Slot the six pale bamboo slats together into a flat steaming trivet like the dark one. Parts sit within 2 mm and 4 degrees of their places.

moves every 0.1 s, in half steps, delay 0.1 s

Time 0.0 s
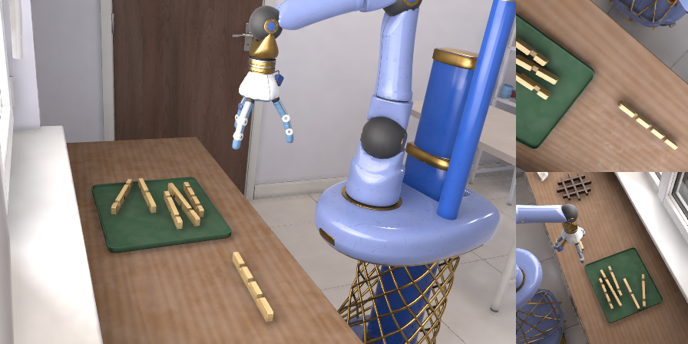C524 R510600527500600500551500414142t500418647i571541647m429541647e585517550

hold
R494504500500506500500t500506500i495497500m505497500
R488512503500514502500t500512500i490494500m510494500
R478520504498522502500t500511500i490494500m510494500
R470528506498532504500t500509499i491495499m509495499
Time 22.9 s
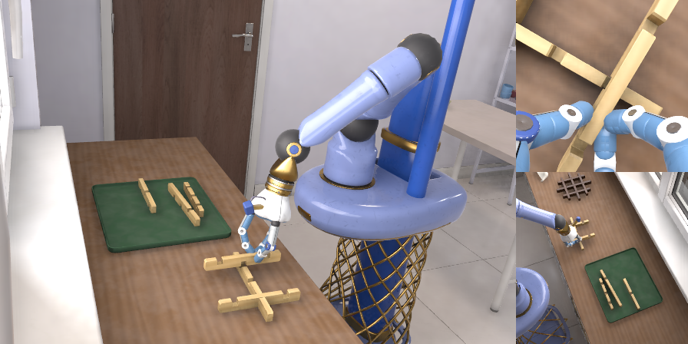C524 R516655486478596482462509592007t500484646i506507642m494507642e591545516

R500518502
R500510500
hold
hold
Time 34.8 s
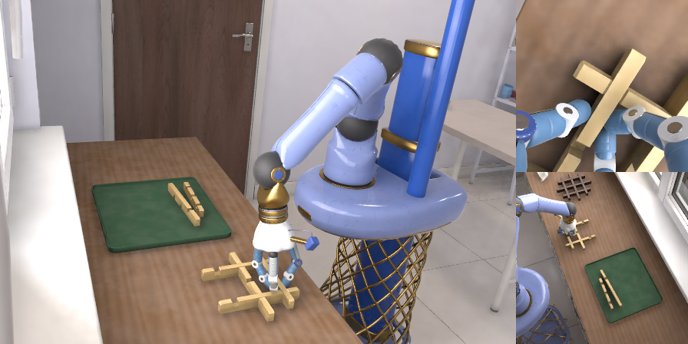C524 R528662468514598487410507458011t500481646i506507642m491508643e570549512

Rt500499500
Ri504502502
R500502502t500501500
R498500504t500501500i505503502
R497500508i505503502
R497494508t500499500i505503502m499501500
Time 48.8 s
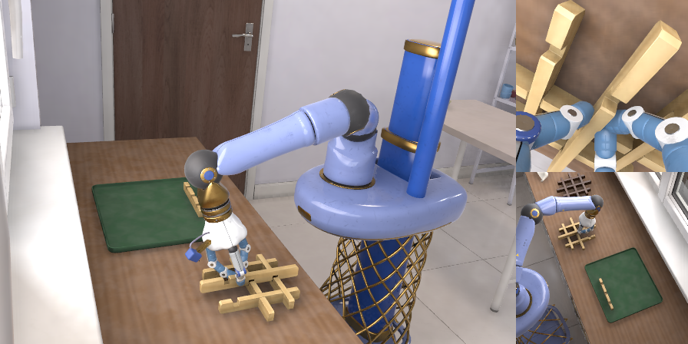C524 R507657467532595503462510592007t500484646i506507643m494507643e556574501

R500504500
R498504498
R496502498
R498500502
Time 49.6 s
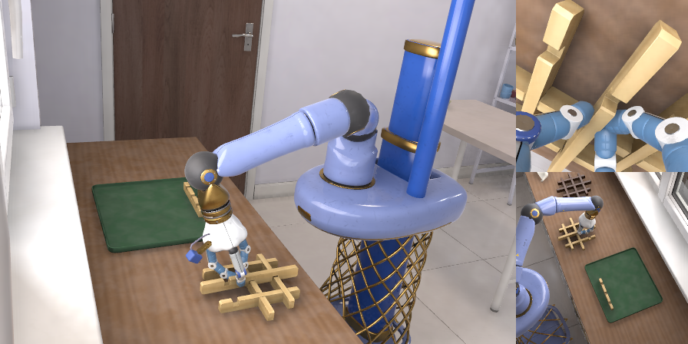C524 R507658467532595503461510592007t500484646i506507643m494507643e556575501

R498502496i493492494
R498502498
R498502502
hold
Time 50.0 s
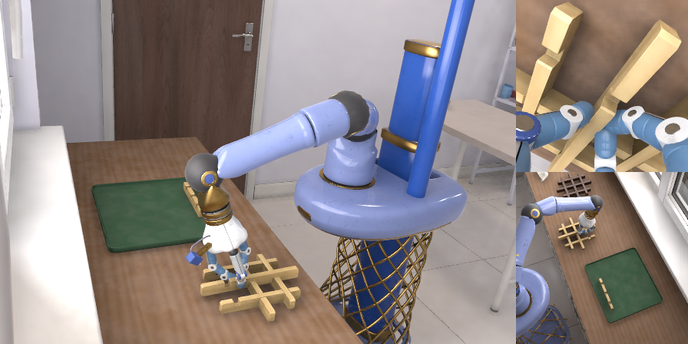C524 R507659467532595504461510592007t500484646i506507643m494507643e556575501

hold
R500500500
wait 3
R500506500
R498512500t500509496i494494496m505494496
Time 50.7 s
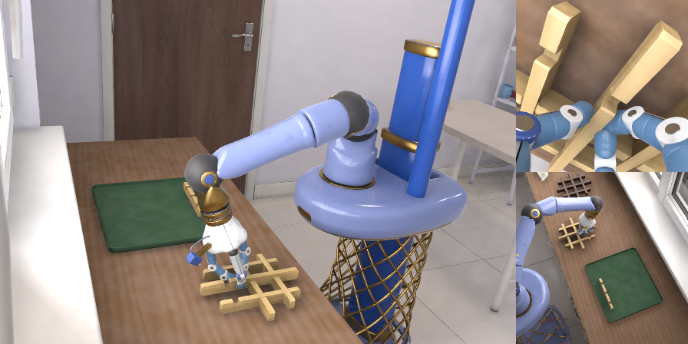C524 R507659467532595503461510592007t500484646i506507643m494507643e556575501

R498510500t500503499i498498499m502498499
Rt500499500i501500500m499500500
Rt500499500i501501500m499501500
Rt500498500i502501500m498501500
Rt500498500i502501500m498501500
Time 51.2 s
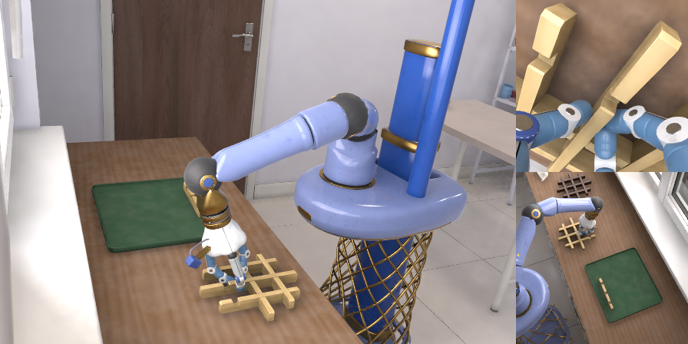C524 R507661467532595503461510592010t500482647i507508644m492508643e555576501

Rt500498499i503501500m498501500
Ri502501500
Ri504501501m497501501
Ri506501502m495501502
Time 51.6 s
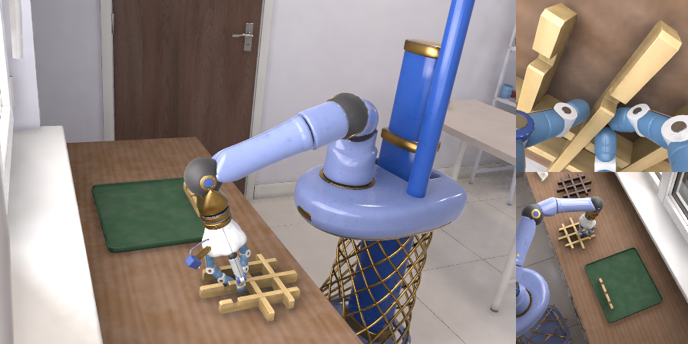C524 R507661467532595503461510592015t500480646i509509643m490509643e555576501

Ri506501502m494501502
R498498498t500500501i505500502m494501503
R494496496t500499500i503500501m494501502
R492494497m495501502
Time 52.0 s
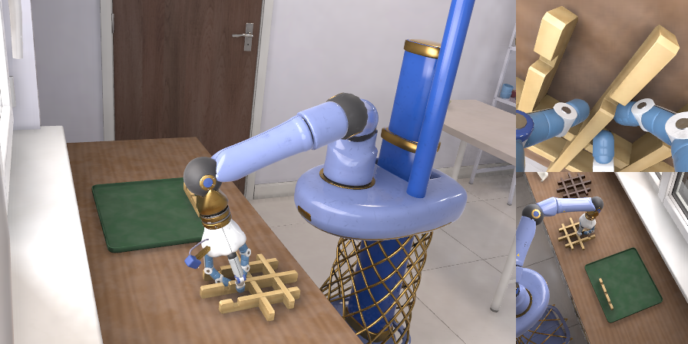C524 R506661467532595503461510592022t500480646i515510646m485510646e555576501

R494490496t500497500i503502500m496501500
R496476500t500497500i504502500m497502500e504494500
R498458504i504502501e508482503
R499438510500496502500t500493500i508504500m494504500e511468509
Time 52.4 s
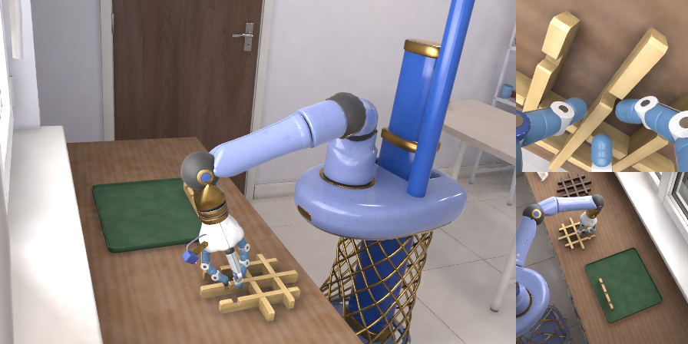C524 R505657466532595504461510592029t500477646i519511646m480511646e554576501

R494430523498490504500t500497500i504502500m497502500e513460513
R483444547498480506500t500493500i507504500m493504500e515458513
R475470568497472510500
R471490574497468512500
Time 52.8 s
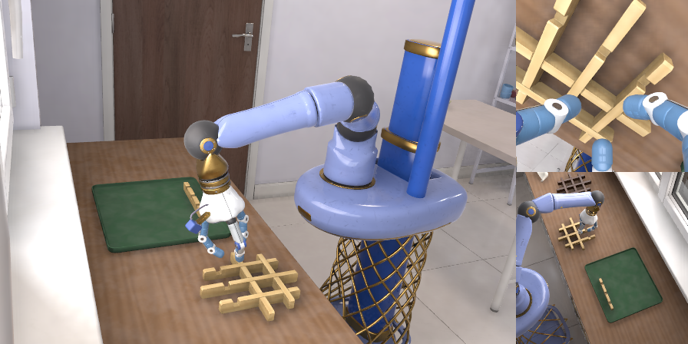C524 R502644474528596505451510587042t500471646i525515646m475515646e557568503

R472500576497466512500
R470502576495466510500
R472502576495466510500e509472515
R474500576495466512500e507472516
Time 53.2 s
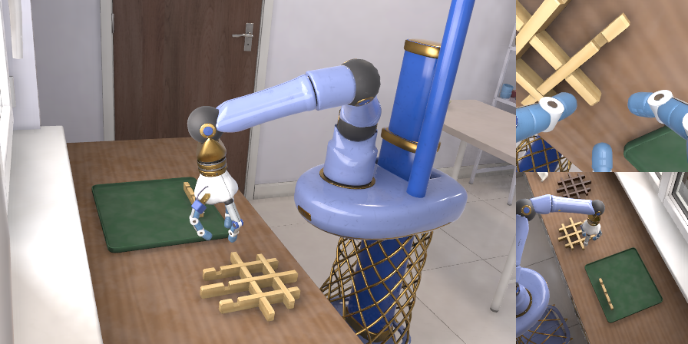C524 R496644491518598506430509571048t500468646i528516646m472516646e560559507

R476500576493466511500e501468520
R472500578491464511500
R472502578493466509500
R472500578493466509500
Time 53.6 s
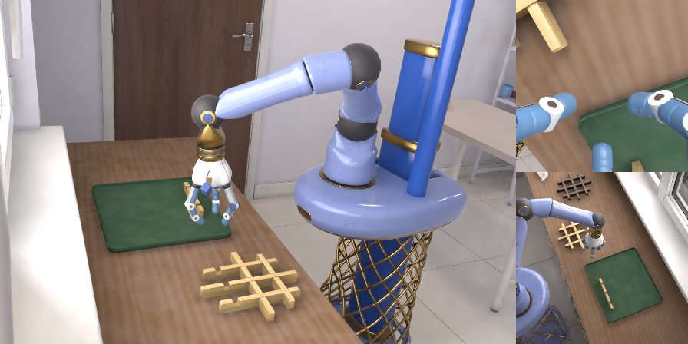C524 R490645508509600503414506550048t500468646i528516646m472516646e560552512

R474498578491466509500
R474498576488466507500e473470540
R472498576488466507500
R471498574490466505500
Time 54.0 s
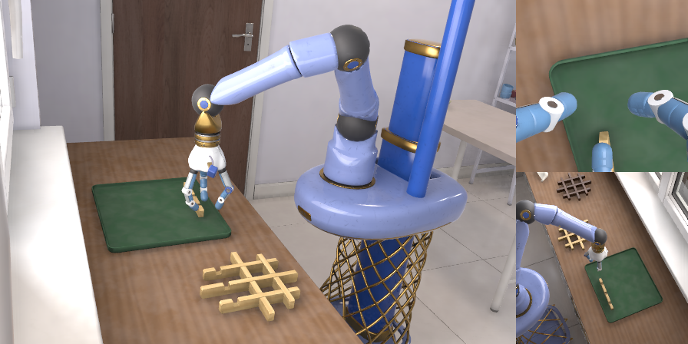C524 R484645525504600496403504525048t500468646i528516646m472516646e554545520

R473498574490466505500
R472498576488466505500
R474498576488466503500e452490550
R474498576488466501500e449498548
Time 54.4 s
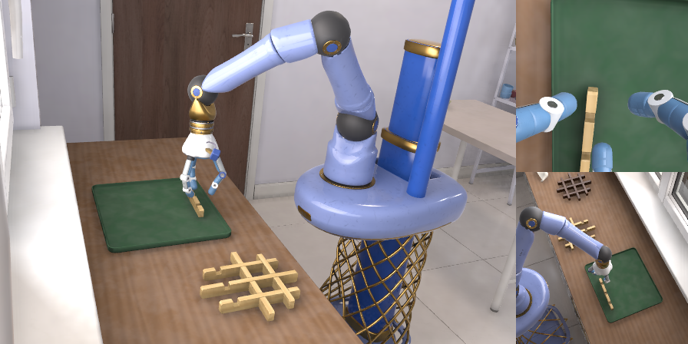C524 R477644541502599488400502499048t500468646i528516646m472516646e545540532

R474500576488466501500e448504550
R472500576488468501500e446510550
R474506576488468499500e441516548
R479520562490474499500
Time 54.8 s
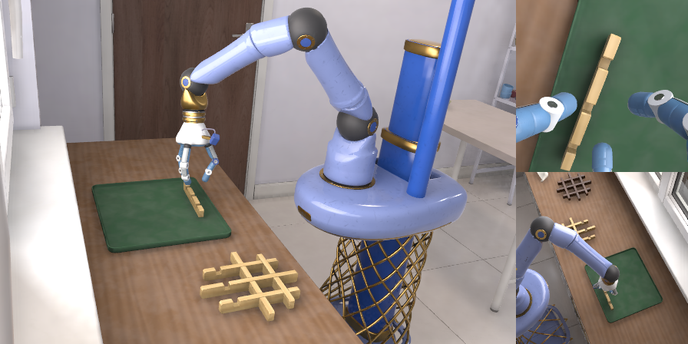C524 R472644558506598480403501474048t500468646i528516646m472516646e533540543

R483534543492482499500
R492536521496490500500
R498532506
R500518500
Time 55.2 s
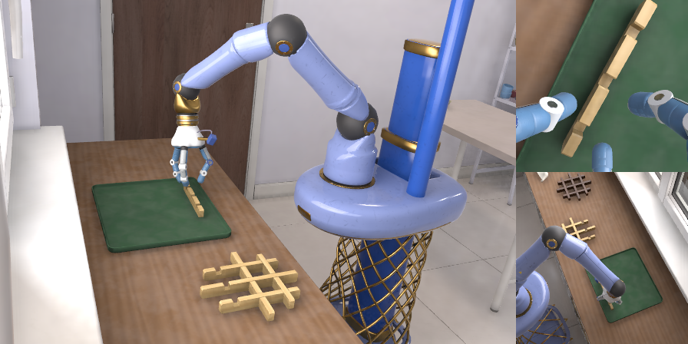C524 R469651566510597476407500463048t500468646i528516646m472516646e523545549

hold
hold
hold
R500514500
R500528500t500502500i498498500m502499500
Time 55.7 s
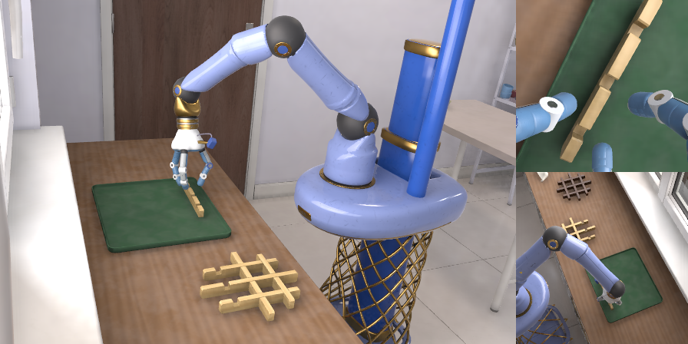C524 R469653565509597476407500463048t500468646i528516646m472516646e522546549

R502532500t500508500i493496500m507496500
R504528500t500511500i490494500m510494500
R502514500t500511500i490494500m510494500
Rt500511500i490494500m510494500
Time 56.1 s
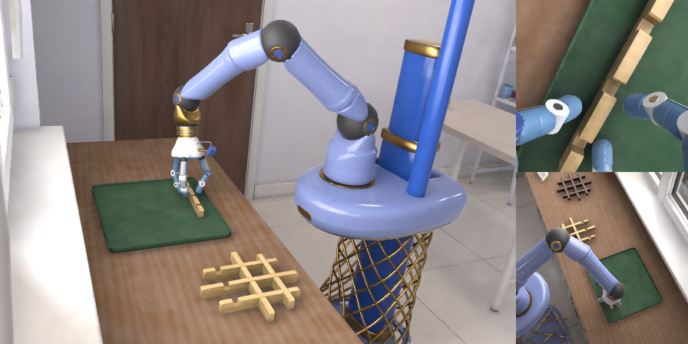C524 R469658565509597476407500463040t500473646i524514647m475514647e519549549

R500500502t500501500i498499499m502499499
Rt500505498i492496497m507496497
Rt500509495i488493493m512493493
R500496500t500514494i484490491m516490491
